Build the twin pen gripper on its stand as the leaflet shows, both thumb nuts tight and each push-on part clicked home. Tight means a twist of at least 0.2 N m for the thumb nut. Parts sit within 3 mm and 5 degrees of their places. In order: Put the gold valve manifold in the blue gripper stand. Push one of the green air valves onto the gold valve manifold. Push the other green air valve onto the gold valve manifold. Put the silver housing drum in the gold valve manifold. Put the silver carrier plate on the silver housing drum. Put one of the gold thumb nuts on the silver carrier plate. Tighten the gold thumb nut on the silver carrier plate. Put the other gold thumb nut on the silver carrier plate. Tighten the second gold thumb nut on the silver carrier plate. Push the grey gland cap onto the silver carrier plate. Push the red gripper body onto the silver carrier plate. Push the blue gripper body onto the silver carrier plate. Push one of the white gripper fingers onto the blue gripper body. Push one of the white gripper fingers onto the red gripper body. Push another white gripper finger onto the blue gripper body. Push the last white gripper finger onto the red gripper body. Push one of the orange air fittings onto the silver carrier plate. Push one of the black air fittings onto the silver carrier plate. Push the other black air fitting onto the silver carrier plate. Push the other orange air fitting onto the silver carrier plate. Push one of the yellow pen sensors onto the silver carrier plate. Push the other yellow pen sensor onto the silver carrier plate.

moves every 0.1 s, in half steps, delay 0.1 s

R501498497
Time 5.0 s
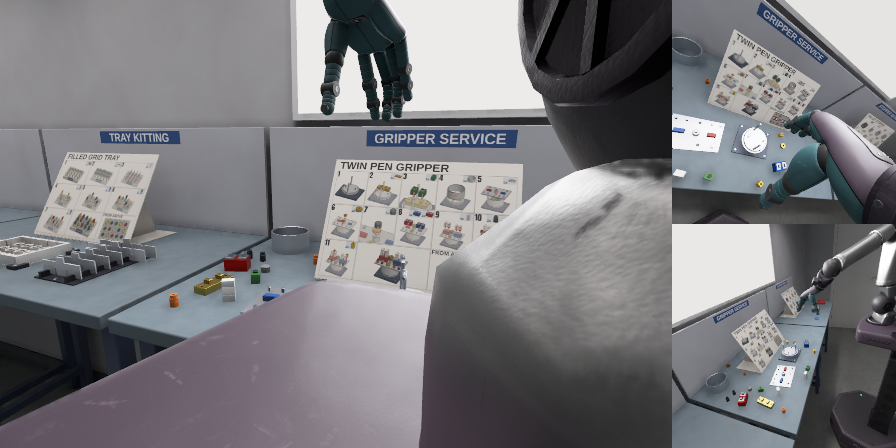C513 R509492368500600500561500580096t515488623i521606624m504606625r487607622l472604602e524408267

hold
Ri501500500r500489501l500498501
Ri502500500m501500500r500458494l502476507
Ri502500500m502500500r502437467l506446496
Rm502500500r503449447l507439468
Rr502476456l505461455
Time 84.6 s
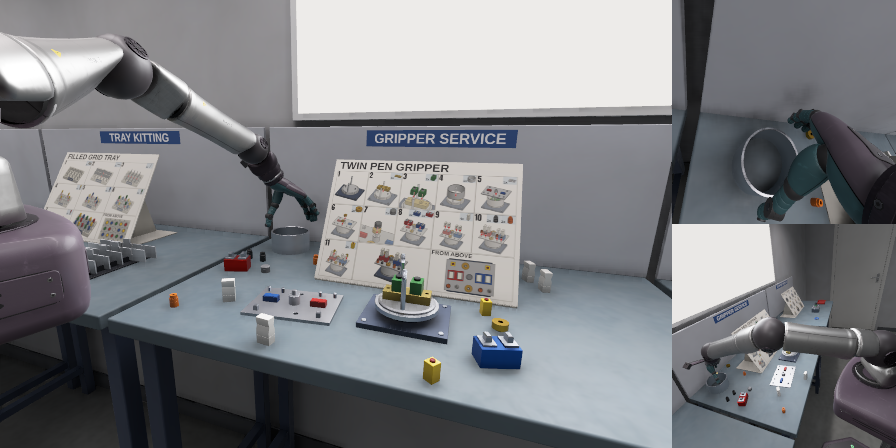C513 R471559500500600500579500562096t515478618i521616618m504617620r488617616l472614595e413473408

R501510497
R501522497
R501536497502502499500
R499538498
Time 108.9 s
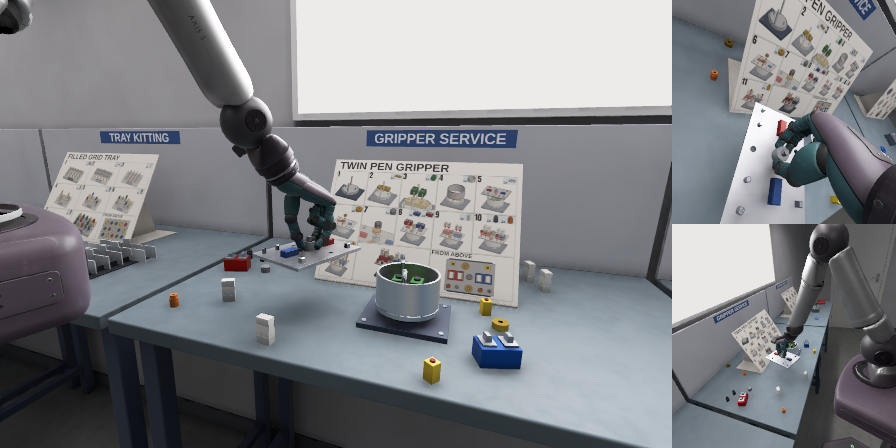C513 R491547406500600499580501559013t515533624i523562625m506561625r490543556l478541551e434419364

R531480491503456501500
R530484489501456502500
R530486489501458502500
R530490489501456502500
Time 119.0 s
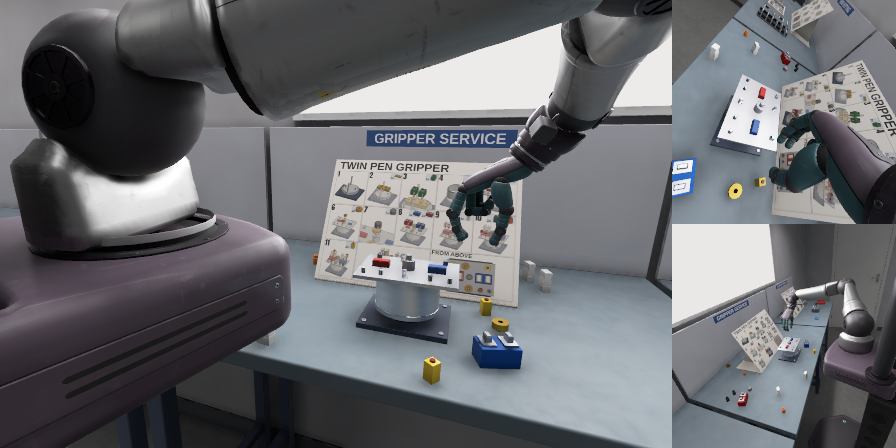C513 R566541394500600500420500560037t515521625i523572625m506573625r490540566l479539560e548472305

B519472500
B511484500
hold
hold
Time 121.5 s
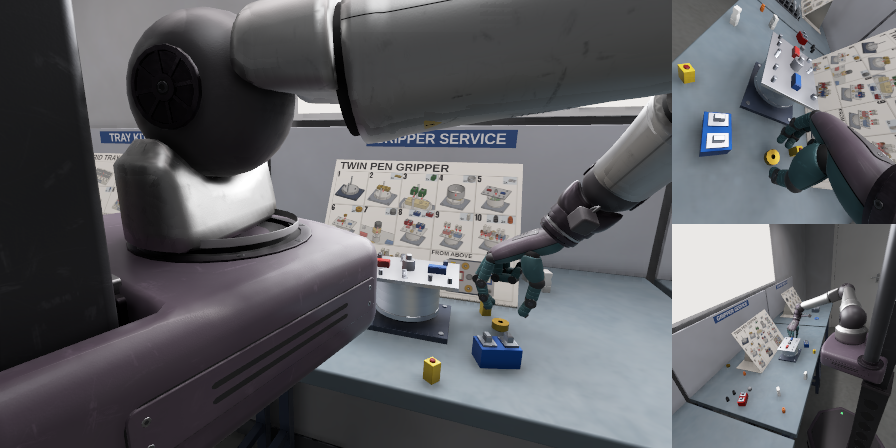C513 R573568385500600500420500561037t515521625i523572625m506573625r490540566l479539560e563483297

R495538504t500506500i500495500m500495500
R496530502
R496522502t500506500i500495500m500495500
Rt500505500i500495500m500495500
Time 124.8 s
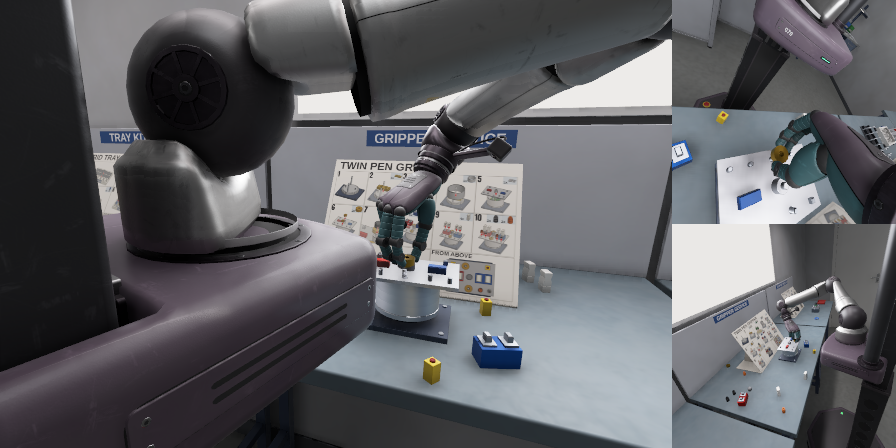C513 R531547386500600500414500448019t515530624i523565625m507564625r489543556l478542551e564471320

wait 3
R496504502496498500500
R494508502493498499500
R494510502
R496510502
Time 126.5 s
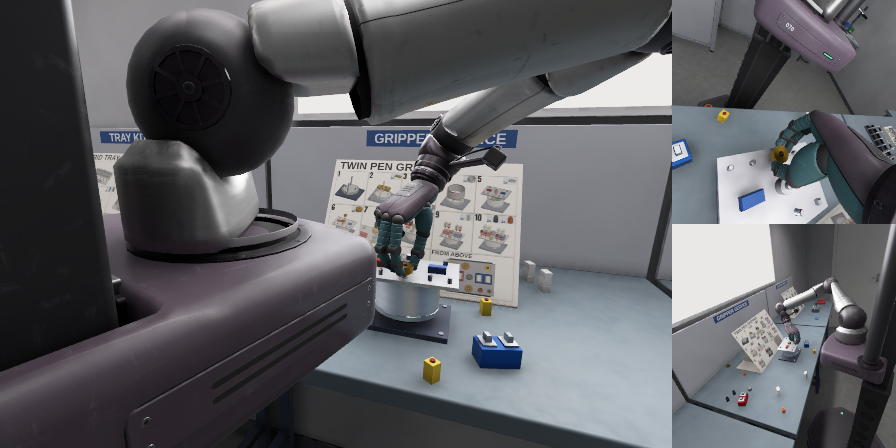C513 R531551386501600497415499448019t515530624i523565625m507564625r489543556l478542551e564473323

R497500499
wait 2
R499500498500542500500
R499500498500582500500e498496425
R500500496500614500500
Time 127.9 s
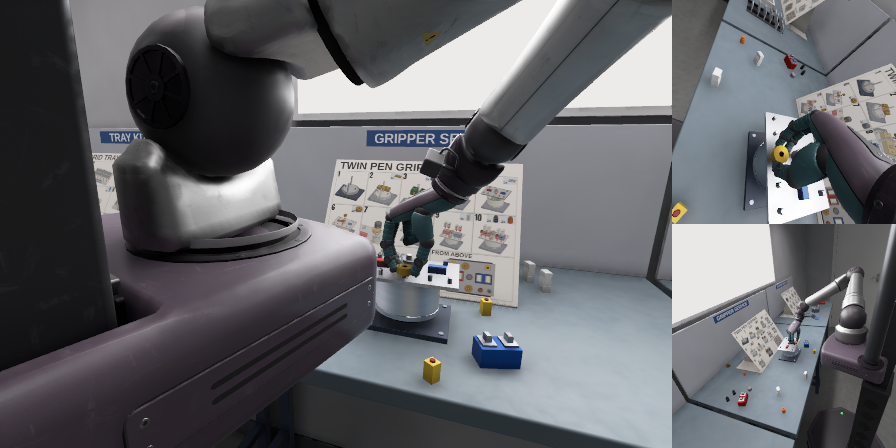C513 R531552386498600498439500579019t514530624i523565625m507564624r489543556l478542551e552457291

R497500499502546499500t500499500i500501500m500501500
Rt500497500i500503500m501503500
R497500499500504500500t501496500i499505500m500505500
R499500498t501495500i500505500m500506500r500500503l501498503
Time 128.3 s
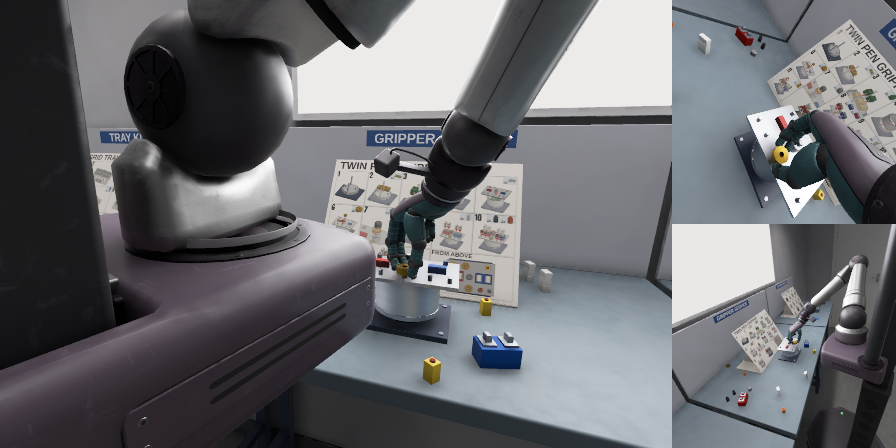C513 R531552386497600500473499596023t513528624i524566625m507566625r489543556l478542551e545444293

Rt501496500i500503500m500503501r500499504l501497504
Rt501498500r500498507l500499504
R498500501502500499500r500499504l500499502
R499498498509500501500m499500500r500500504l500500502
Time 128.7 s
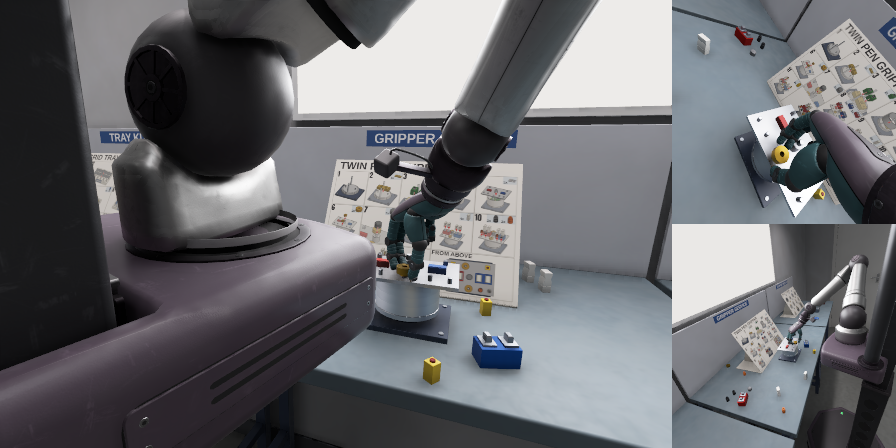C513 R531552386497600500473499596032t515523624i524570625m507570625r490541560l478540555e545444292

R498498496516500502500r500500502
R499496494522500501500m499501500r500500502l501500502
R499498494522494501500r500500502
R498498496516462502500l501500502
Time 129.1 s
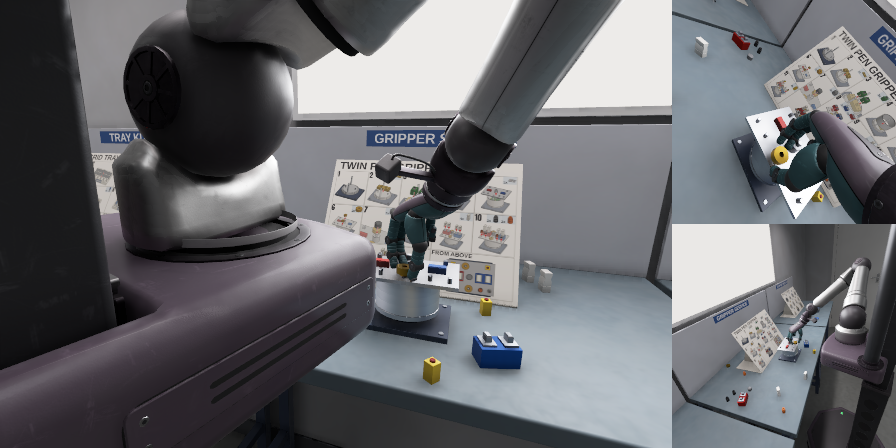C513 R531551386496600506473494596032t515523624i524570625m506570625r490541564l478540556e546449286

R499498498510426502500
R503498501503398503500m501500500r500499501l500500502
R503496503501388502500
R502496504498384501500
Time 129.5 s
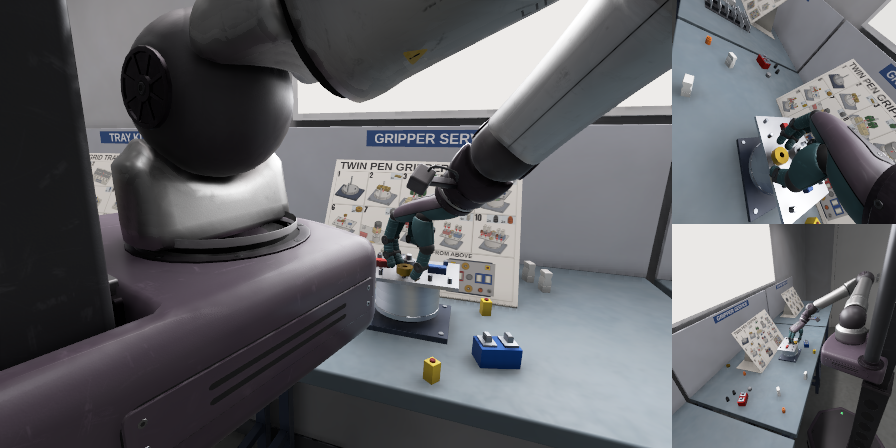C513 R531551385491599513443484581033t515523624i524570625m506571625r490541566l479539559e552469278

R499494503500382500500
R499498503498382501500e552540630
R497500503498382501500
R497502503497384499500
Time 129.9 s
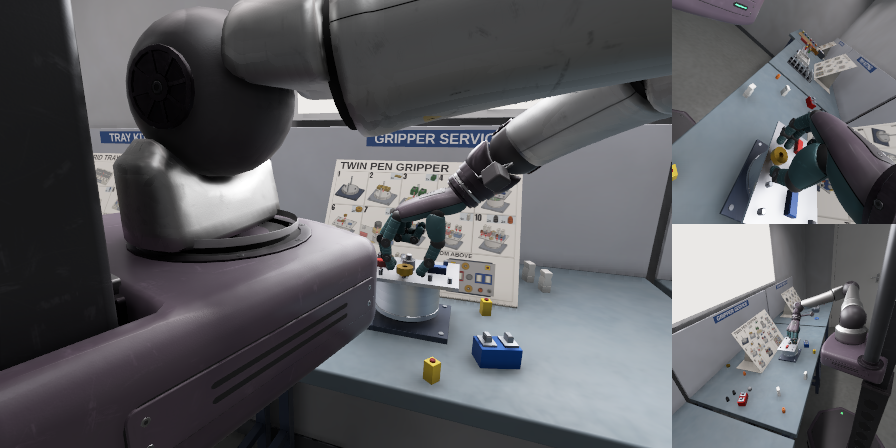C513 R531551385485599505405484526033t515523624i524570625m507571625r490540566l478539560e562481294

R495502504497384499500t500505500i500495500m500495500e518510644
R495502504499384498500
R495502504497390499500t500505500i500495500m500495500e495478635
R496500502497420499500t500505500i500495500m500495500
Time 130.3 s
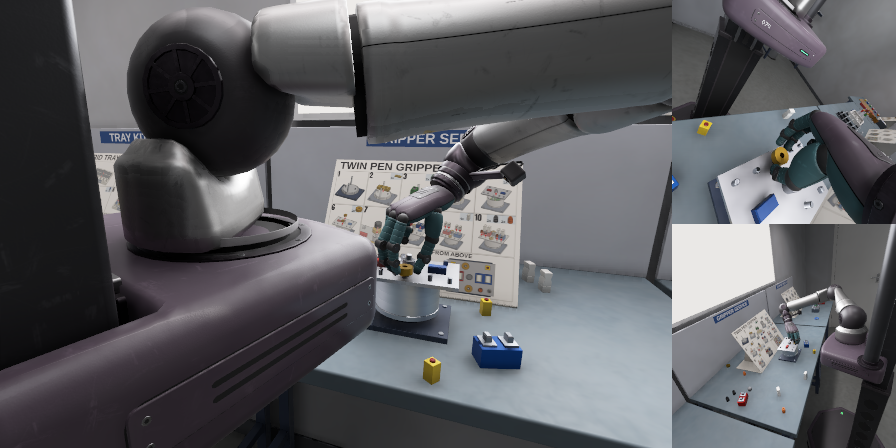C513 R531551386485599495410484460026t515526624i524567625m507567625r490540566l478539560e566484318

Rt500499500i500495500m500495500
Rt500501500i500499500m500499500
Rt500510497i499496498m499497498r500500499l501500499
Rt501519494i499493497m499494496r500500497l501500497
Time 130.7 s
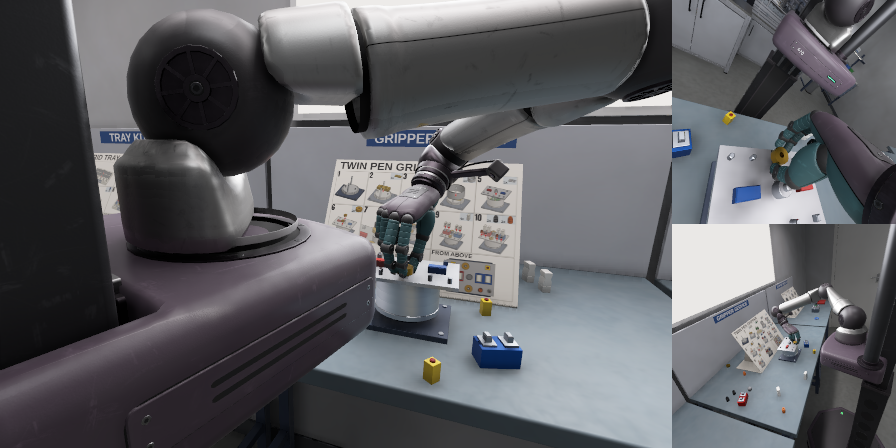C513 R531552386488599489429484432023t516526625i524563626m507564626r490540566l478539560e565481330

R500500500500506500500t501524493i499491497m499491496
R499498498500544500500t501521493m500491496r500500497
R500498496502586499500i498490497r500500497l501500498
R499498494502620499500m500490496l501500498
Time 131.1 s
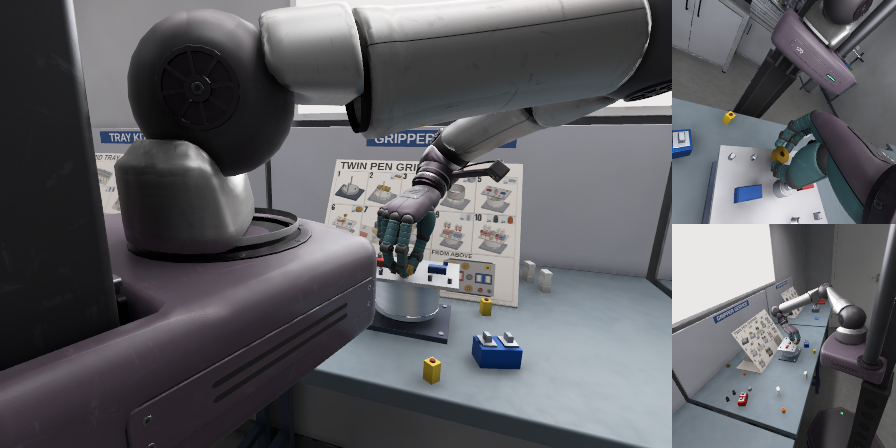C513 R531552386488599490425484436019t516530624i524563625m506563625r490540563l479540557e565481328

R499498494500630500500r500500497l500500498
R498498494501634502500r500500497l500500498
R498498494501634502500e462474345
R498498494503636501500r500501497l500501498
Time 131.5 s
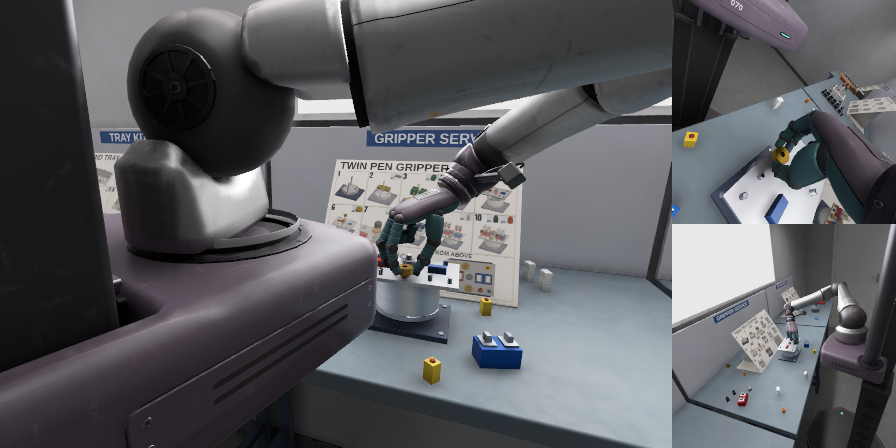C513 R531552386485599500401485502019t514530624i523563625m506564625r490540560l479540554e564477306

R496498495502634499500
R497498497502634499500
R495498498502634499500r500501499l500501499
R493500499503632501500
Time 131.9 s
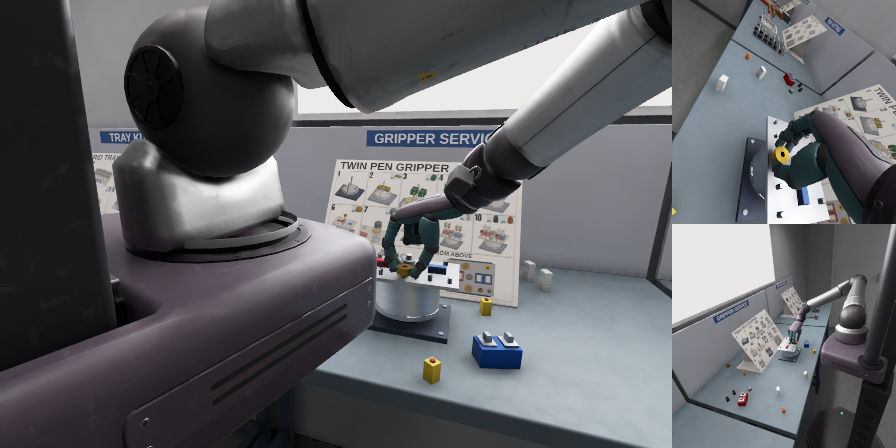C513 R531552385489599510425485565019t514530624i524563625m506564625r490541557l478541552e554468283

R491500499503626501500
R492500501503622501500r500501499l500501499
R494498502500622500500e441356686
R497498503499620498500t505521493r500502499
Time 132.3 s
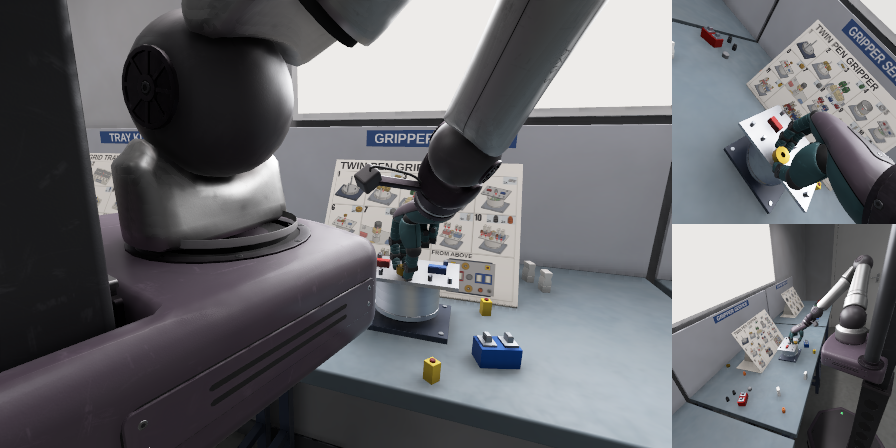C513 R530552386499599516501484599019t513529624i523562625m506564625r490541557l478542551e542441291

R498498501498618496500
R500498500498614496500e480480676
R500498500497612497500t507522493
R498500501497612497500e493522647
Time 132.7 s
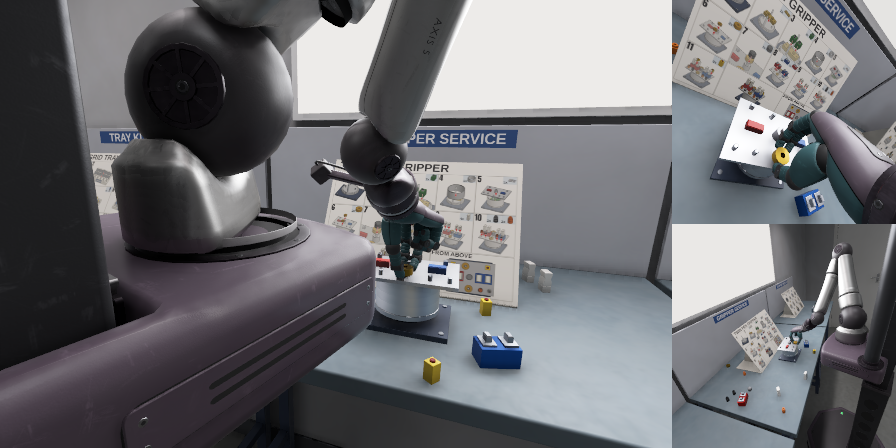C513 R531552386507599514558484580019t513529624i523561625m506563625r490543556l478542551e536428323

R499500503497616497500t504522493m500492497
R497500503497624499500e504546620
R497500503498630501500
R497500503498634501500
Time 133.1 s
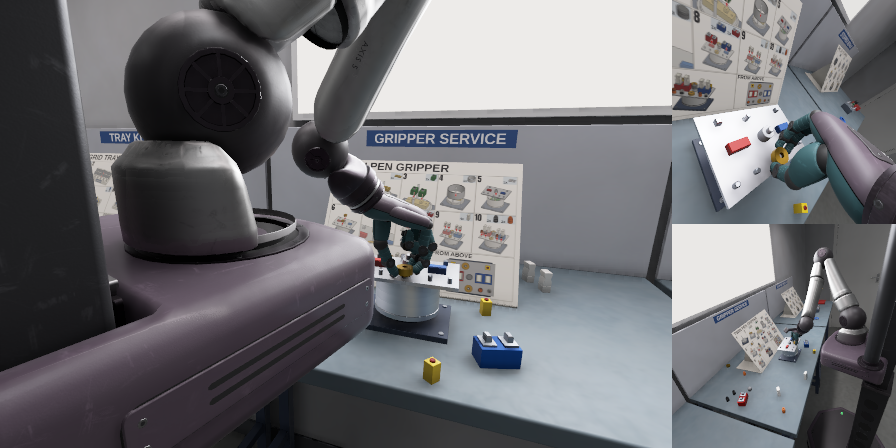C513 R531552386515599504597484517019t516528624i523562625m506562625r490543556l478542551e535433345

R497500503498634501500e515554565
R499500503498632501500t501519495i499493498m500494498
R499500503498598501500t501508498i500497499m500497499
R498500501499556503500t501499500i500501500m500501500
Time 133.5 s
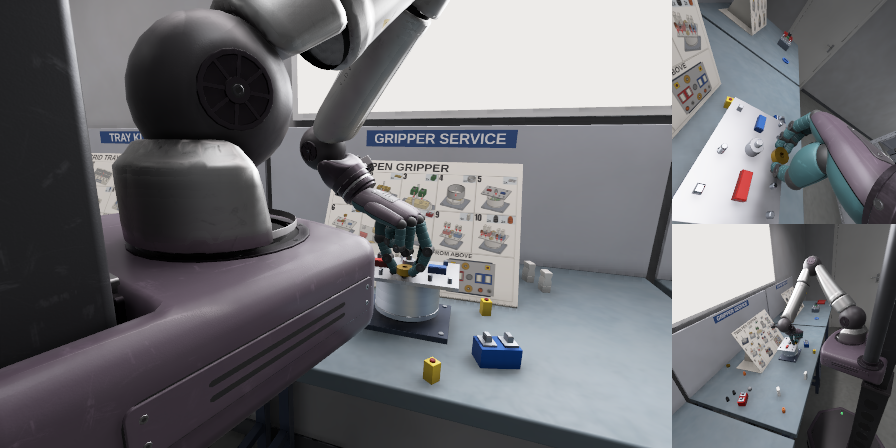C513 R531552386514599493586484451019t516528624i523562625m506562625r490543556l478542551e538441357

Rt501497500i500503500m500502500
R497500499501506502500t501495500i499504500m500504499
Rt500495500i500506500m500507500r500498504l501498502
Rt500498500i500505500m500505500l500499502
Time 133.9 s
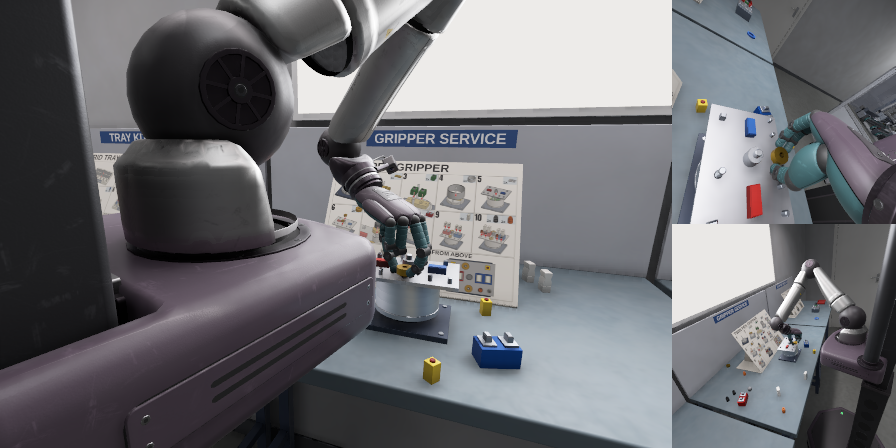C513 R531552386510599488564484425025t516525624i523565625m506565625r490543556l478542551e539443359

Rt499500500r500498507l500499504
R500498500500496500500m500501500l500499503
R499498498500464500500l501498504
R498496496500422500500r500500502l501498503
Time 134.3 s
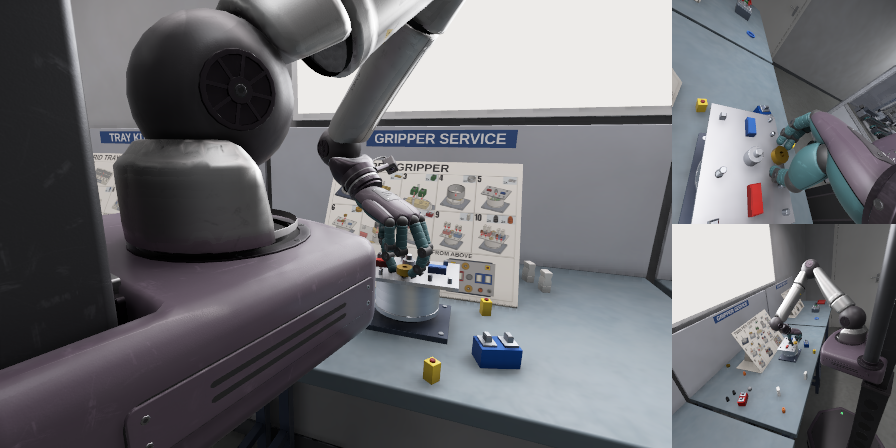C513 R531552386510599488564484425032t515523624i524570625m506570625r490541562l478541555e539444359

R497496493500386500500r500500502l501499504e481458467
R497494493500370500500l500500502e484452448
R498494494502366499500r500500502e489448429
R500494496502366499500l500500501
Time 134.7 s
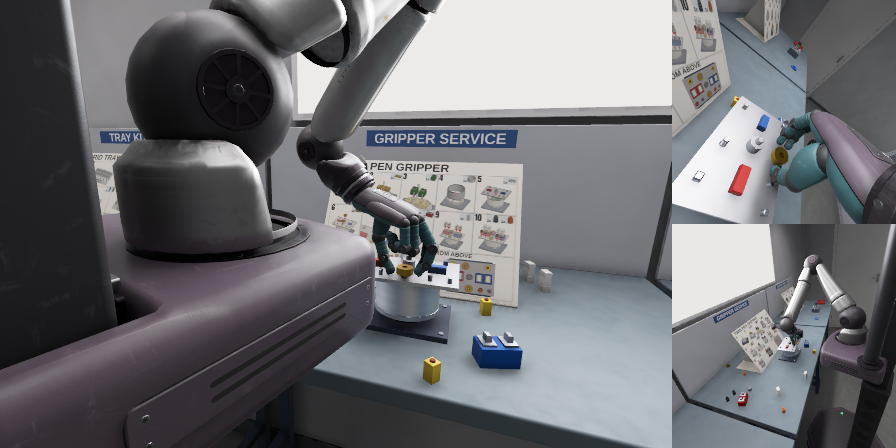C513 R531551386515599495594484469032t515523624i523570625m506570625r490541565l479539559e536438354

R499494494502370499500e491448388
R497494493500376500500
R497494493500382500500e495466356
R498494494501386502500e498480344
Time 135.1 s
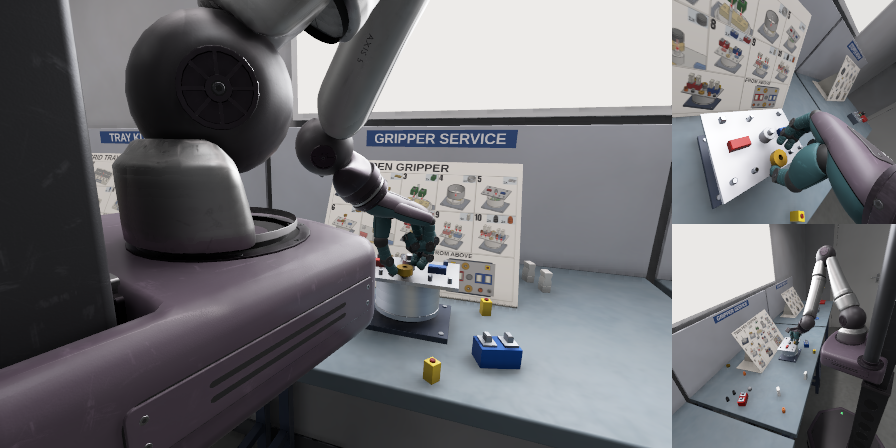C513 R531551386515599506592484536032t515523624i523570625m506570625r490541566l479539560e534429337

R499494494503386501500
R499496494503382501500
R501496493502380499500
R507500491500378500500
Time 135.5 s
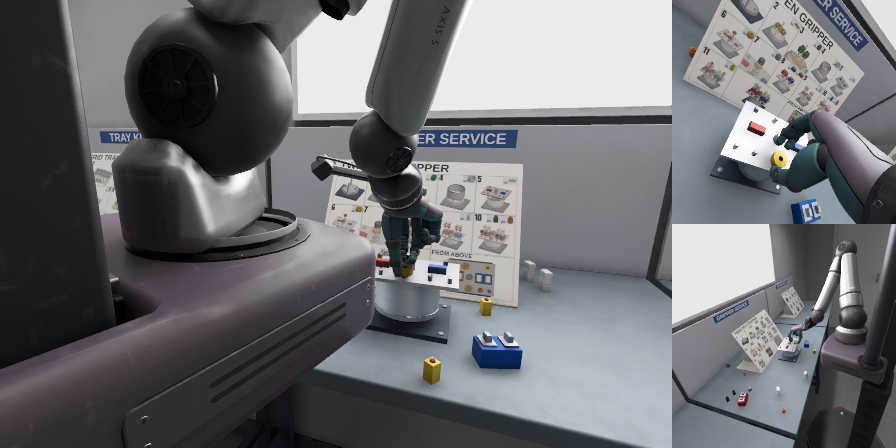C513 R530550387506599514541484590032t515523624i523570625m506570625r490541566l479539560e535427311

R513502490499380498500e571672321
R517502493502378499500e577688375
R512500497503372501500
R508500503503368501500
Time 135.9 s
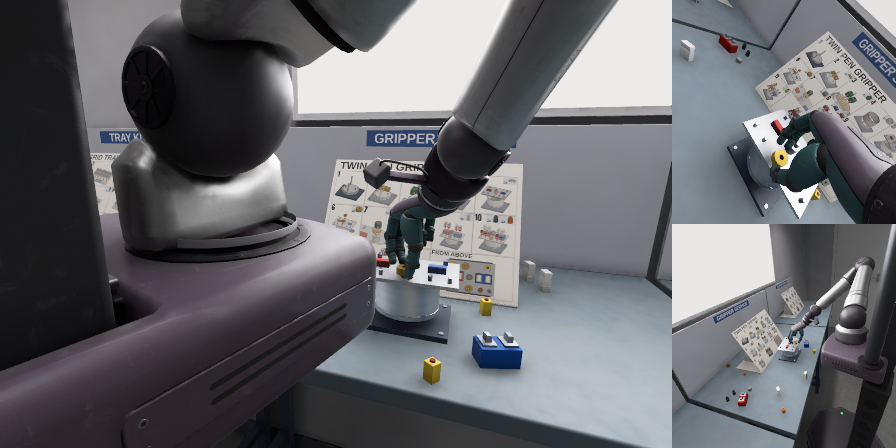C513 R530550385496599514472486595032t515523624i523570625m506570625r490541566l479539560e545451282

R504502505501366502500
R504502505499366503500
R502502504499366503500
R500502504498366501500
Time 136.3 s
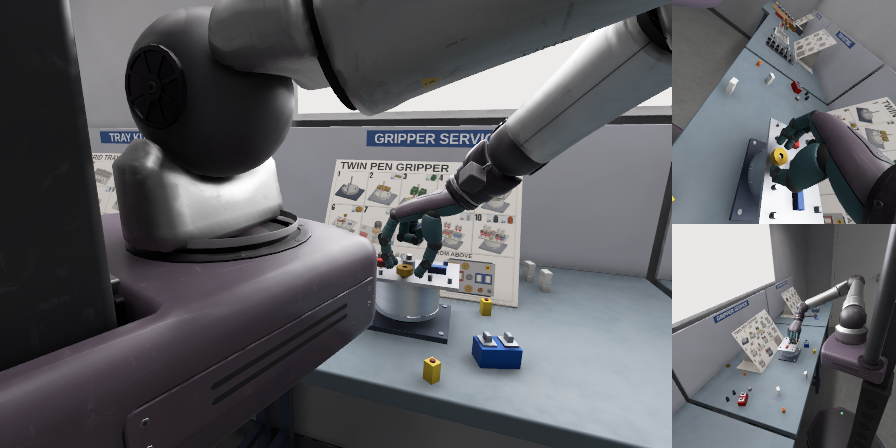C513 R531551385487599508413485547032t515523624i523570625m506570625r490541566l479539560e558472290

R498502505498366501500t500502500i500499500m500498500e533532664
R498502505498366501500t500505500i500496500m500495500
R496502506498366501500t500505500
R497502503498396501500t500505500i500496500m500495500
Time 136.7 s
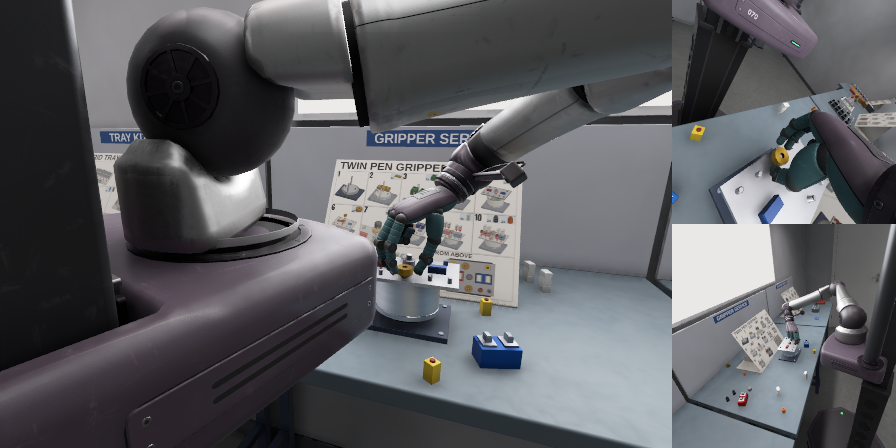C513 R531551385485599496405485471029t515525624i523569625m506569625r490541566l479539560e565478315

R497500503497440499500t500499500i500496500m500495500
Rt500499500i500496500m500495500
Ri500496500m500500499
Rt500508498i500498499m500497498r500500499
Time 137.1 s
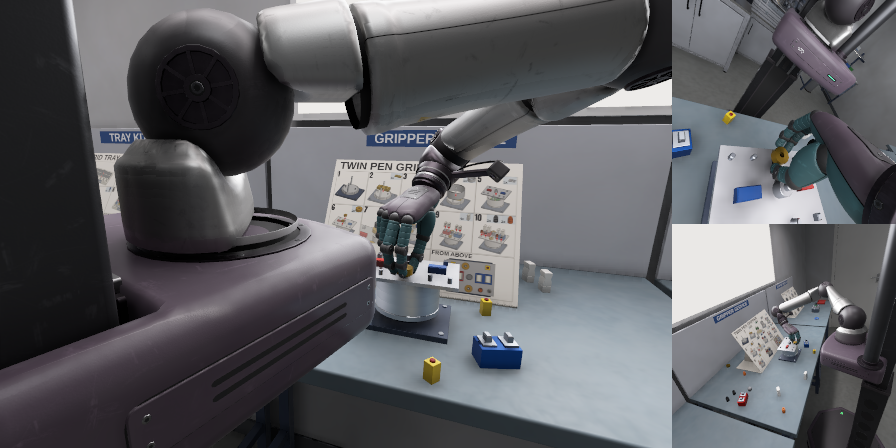C513 R531552386488599489428484432023t515526625i524564625m506564626r490541566l479539560e565478330

Rt501516496i499495498m500494497r500500497l501501498
R499500498500532500500t501519495i499493498m500491497e504508470
R498500496500574500500t501514496i499494498m500492497r500500497l501500497
R499498494500612500500i499493498r500500497l500500497
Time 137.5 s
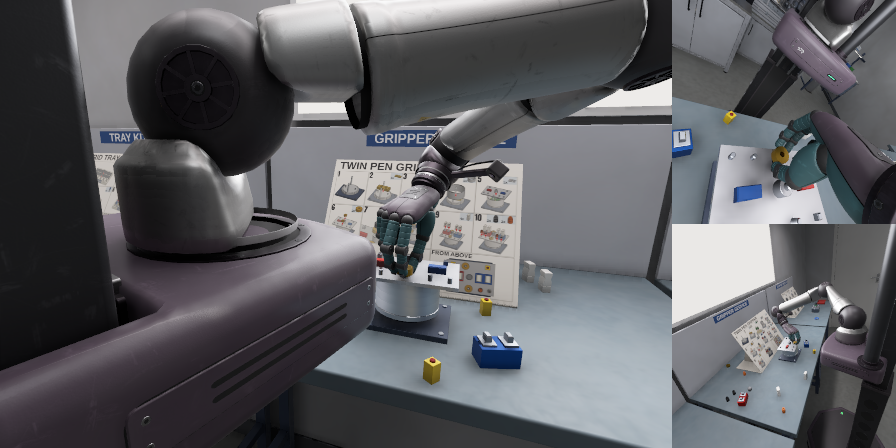C513 R531552386489599489426485435020t515529624i524564625m507564625r490541564l479539558e565479330

R499498494501628502500m499492497e494494355
R499498494501634502500t502517496i499493498m499491497r499500497l500500498
R498498494503634501500t503519494i498492497m499490496r499500497l500501498
R498500494502634499500t503520494i498491497l500501498e451464345
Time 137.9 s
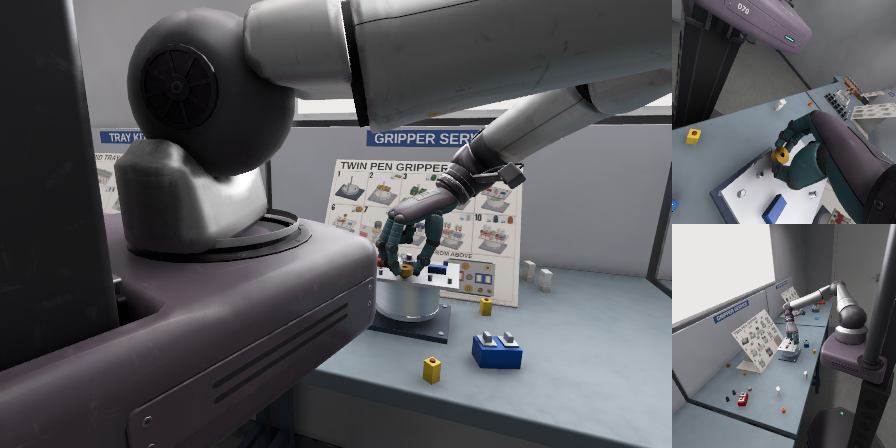C513 R531552386485599499401485497019t514529624i524563625m506563625r490540561l479539555e564478307

R496500495502634499500m500489495r500501497l500501498
R496498495503636501500l500501498
R495498498503636501500l500501498
R495500498503632501500
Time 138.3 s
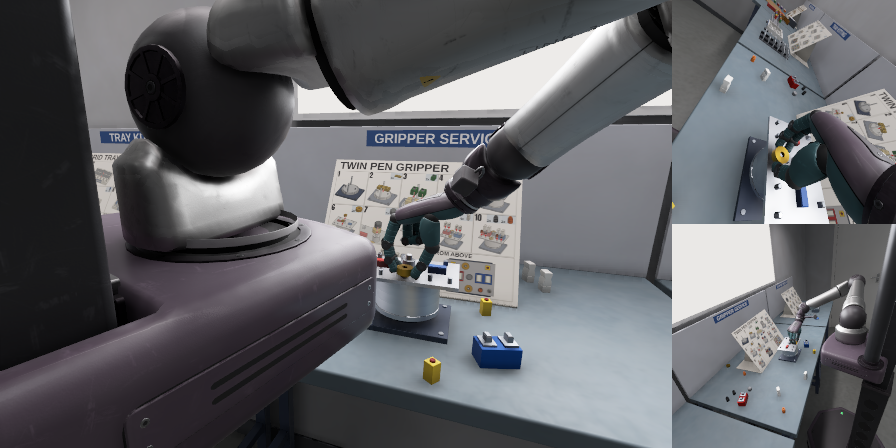C513 R531552386488599509422485561019t515529624i523563625m506563625r490541558l478541553e555469284

R493500499500626500500r500501499
R491500499500624500500
R492498501502626499500e438348681
R494498502502626499500e453396694
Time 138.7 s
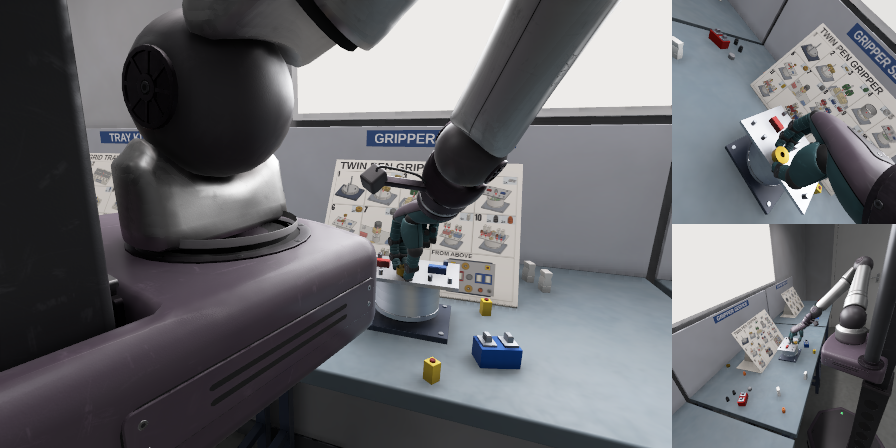C513 R531552386498599515496485599019t514529624i523562625m507563625r490542556l478541551e543442290

R498500501501622497500t507522493i499494498m499490496r500501499
R498500501498616496500e484478681
R497500499496614495500
R498500501497614497500e495520655
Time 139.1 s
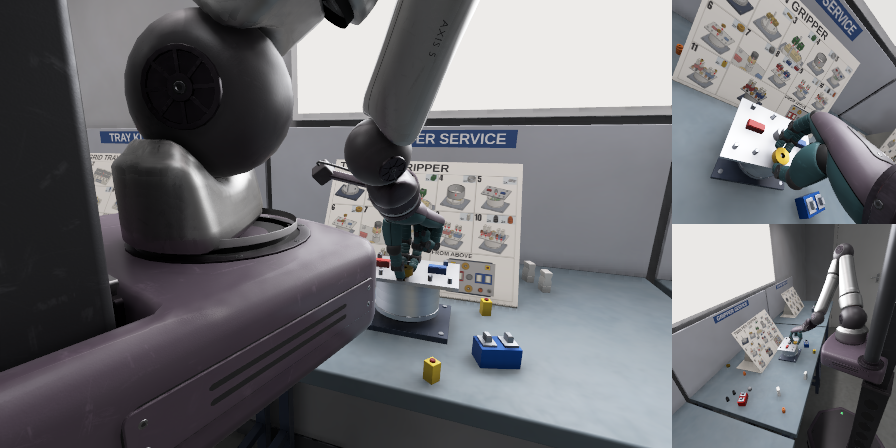C513 R531552386507599514556484581019t513528624i523561624m506563625r490543556l478541551e537429321

R498500501497620497500
R497500503497626499500e503546625
R497500503497632499500
R497500503497634499500
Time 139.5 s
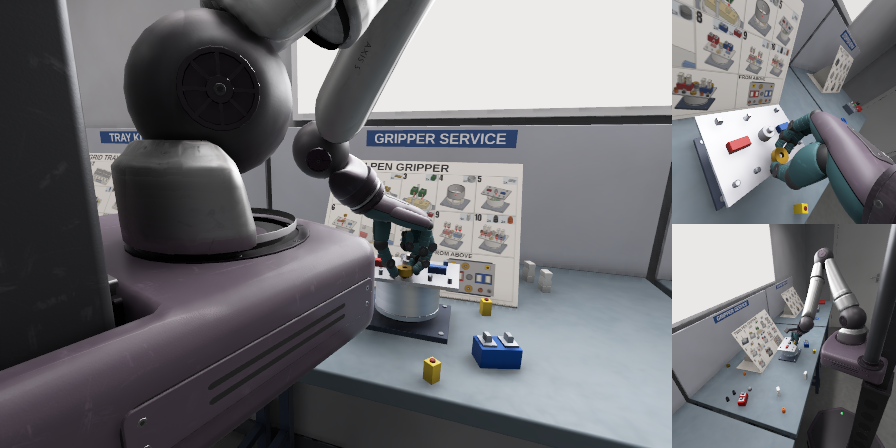C513 R531552386514599506595485527019t516528624i523562625m506562625r490543556l478541551e536433345

R497500503498634501500e513554566
R499500503498632501500t502519494m500492497
R499500503498604501500t501509498i500497499m500496498
R498498501498562501500t500499500i500500499m500500499
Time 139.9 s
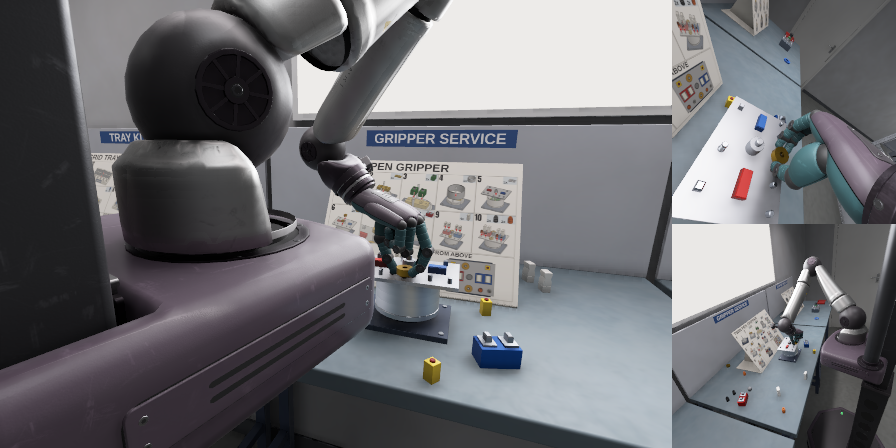C513 R531552386513599492581485444019t516529624i523563625m506562625r490543556l478541551e539442357

Rt500497500i500502500m500502500
Rt501495500i499504500m500503500
Rt500495500i500506501m500506500r500499502l500499502
R500500500i500506501r500498506l500499503
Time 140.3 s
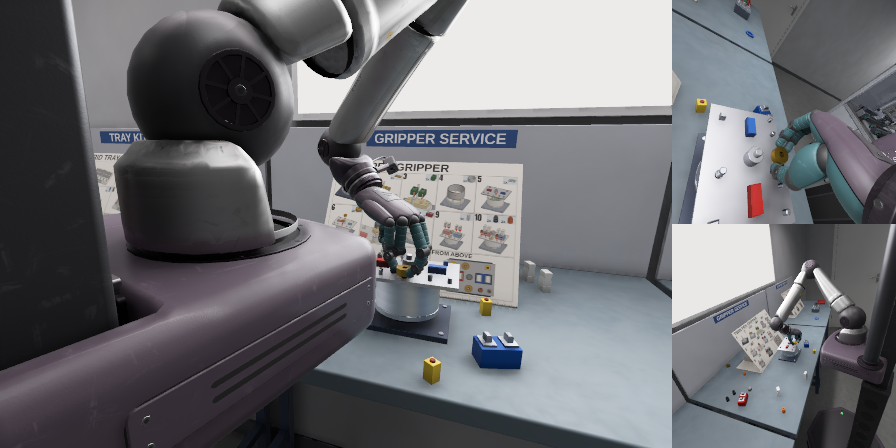C513 R531552386510599488563484424025t516526624i524566625m506565625r490543556l478541551e540444359

Rt499499500i500503500r500499504l501497504
Rr500497504l501499505
Rr500499505
Rl500500503
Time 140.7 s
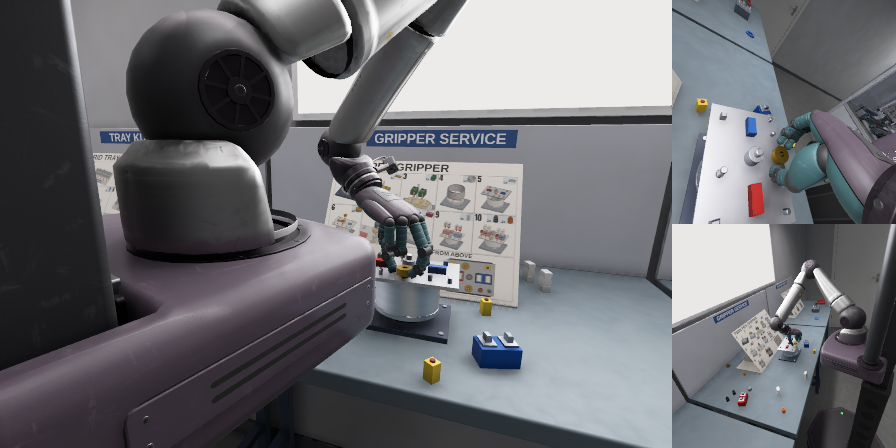C513 R531552386510599488563484424033t515523624i523570625m506570625r490541561l479539555e540444359

R500500496r500501503
Rt499501500r500500502l500500502
Rr500500501
hold
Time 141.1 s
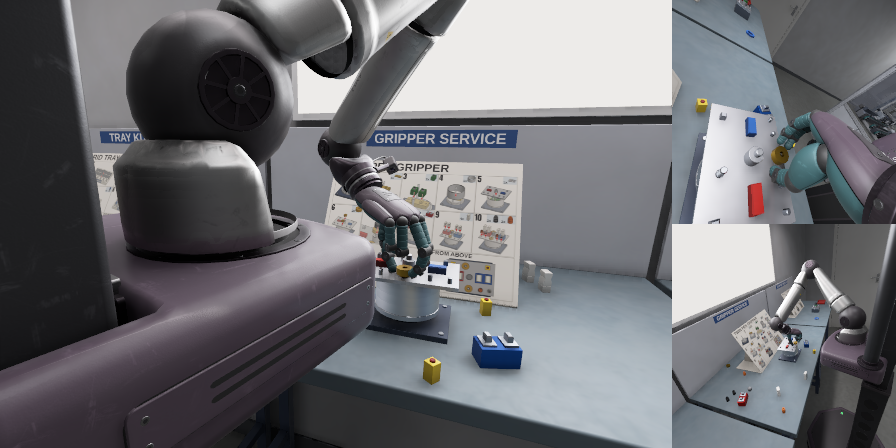C513 R531552386510599488563484424033t515523624i523570625m506570625r490540565l478539558e540444358

hold
R498498496500456500500
R498498496500412500500e488472481
R498496494500376500500
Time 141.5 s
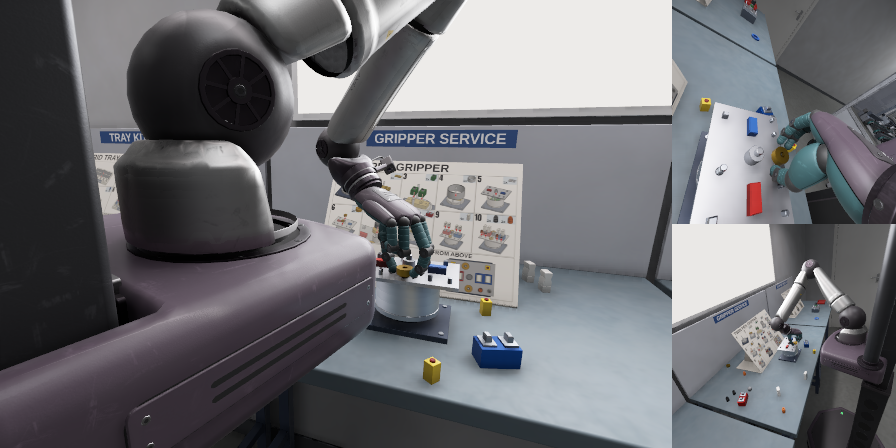C513 R531552386511599489572485432032t515524624i523570625m506570625r490540566l478539560e539444358

R498494494500368500500
R499492494502366499500e486446426
R499494494502366499500t500499500e491446404
R499494492502372499500
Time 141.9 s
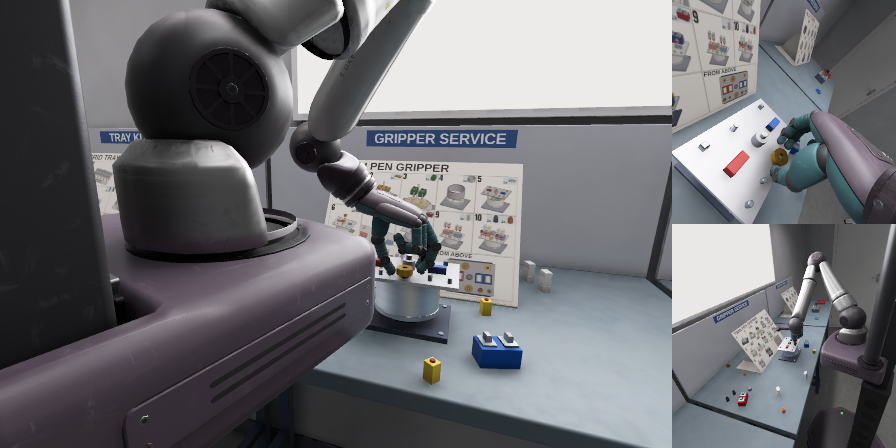C513 R531551386515599500599485501032t514524624i523570625m506570625r490540566l478539560e536436350

R499494492500376500500e491456367
R497494493500382500500e493466353
R498494494502384499500
R498494494502384499500
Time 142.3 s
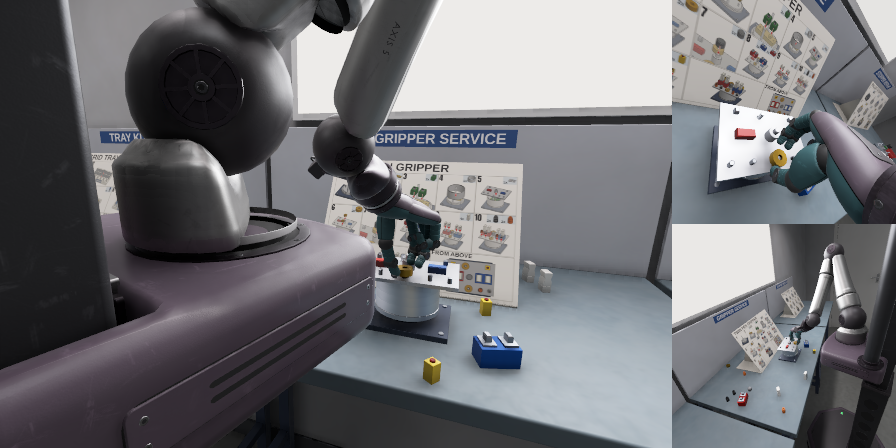C513 R531551386511599510573485566032t514523624i523570625m506570625r490540566l478539560e535428330

R499496494502382499500
R503498492500380500500
R507500491500376500500
R513500490502374499500e575690320
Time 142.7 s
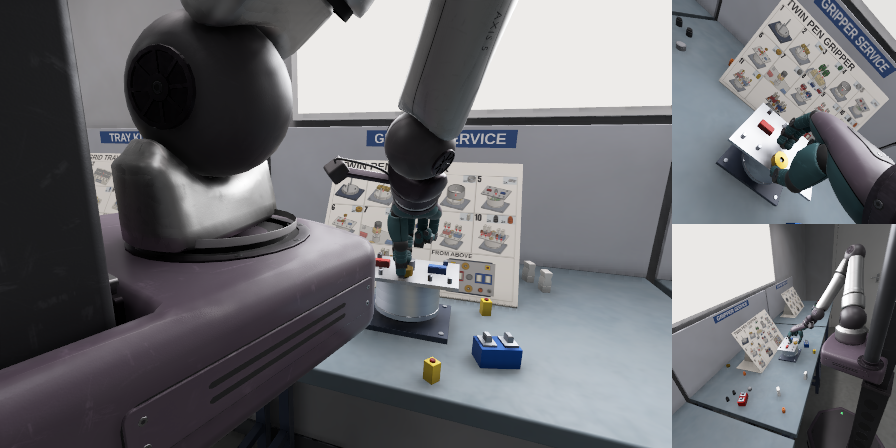C513 R529550386501599515513485598033t514523624i523570625m506570625r490540566l478539560e537431302

R516502491502372499500e581706378
R512500497502370499500e580686459
R507502501501366502500e583654532
R504502505501366502500
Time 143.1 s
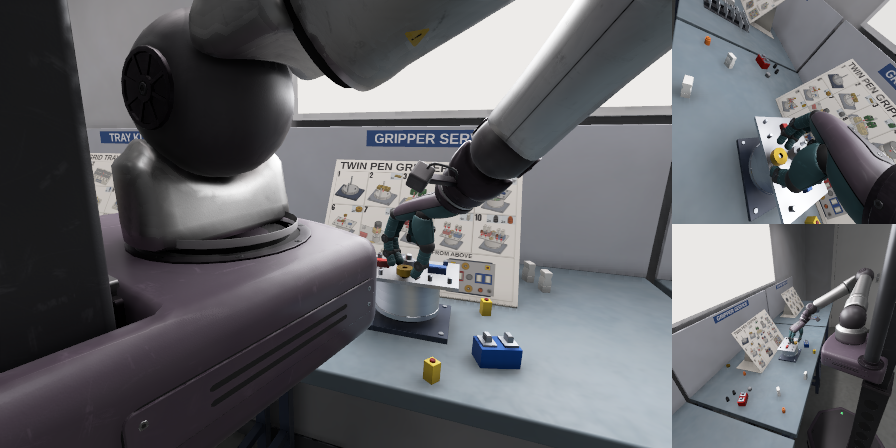C513 R531551385493599513450485585033t514523624i523570625m506570625r490540566l478539560e550462279

R503504503499366503500
R500504504500366500500
R500502504498364501500
R498502505498364501500t501505500i500497500m500496500e531528668
